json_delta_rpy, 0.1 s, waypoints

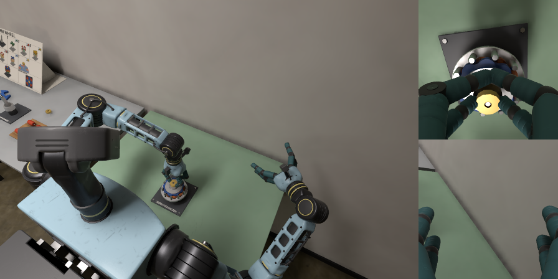R 518 -277 314, 66 72 -20, 72 -55 42, 112, tips 19 -66 131, 19 66 131, -19 66 131, -19 -66 131. L 389 49 97, 0 0 -100, -10 -99 0, 0, tips 19 7 126, 19 -2 124, -19 -19 131, -19 18 131. Base. Camera -54 -334 997, 59 31 -75, 50 -87 3

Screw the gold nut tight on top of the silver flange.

{"right": {"position": {"x": -0.1, "y": 0.6, "z": 0.2}, "rotation": {"roll": -0.1, "pitch": 0.0, "yaw": 0.5}, "thumb": {"thumb_x": 0.0, "thumb_y": 0.1, "thumb_z": 0.0}, "index": {"index_x": 0.0, "index_y": -0.1, "index_z": 0.0}, "middle": {"middle_x": 0.0, "middle_y": -0.1, "middle_z": 0.0}, "ring": {"ring_x": 0.0, "ring_y": 0.1, "ring_z": 0.0}}, "left": {"position": {"x": -4.2, "y": -10.7, "z": 0.5}, "rotation": {"roll": -0.2, "pitch": 0.0, "yaw": -37.5}, "thumb": {"thumb_x": -0.1, "thumb_y": -16.0, "thumb_z": -9.8}, "index": {"index_x": 0.0, "index_y": 23.3, "index_z": -17.6}, "middle": {"middle_x": 0.0, "middle_y": 42.0, "middle_z": -29.5}, "ring": {"ring_x": 0.0, "ring_y": -42.0, "ring_z": -28.7}}, "base": {"forward": 0.1, "left": 0.0, "turn_left": 0.0}}
